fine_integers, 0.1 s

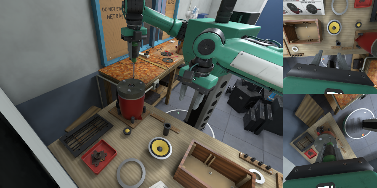R 569 -60 367, 1 0 -100, -100 -2 -1, 29. L 505 283 297, 0 0 -100, 20 -98 0, 50. Base. Camera 837 516 602, -39 -69 -61, -88 46 4
56863,-5979,36675,-22341,21981,-171,2900,50523,28343,29714,-31251,-3127,-16,5016,0,0,0

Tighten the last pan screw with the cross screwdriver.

56726,-6007,36194,-16871,26517,-18,0,50558,28366,29694,-31251,-3127,-13,5016,5,-7,-3
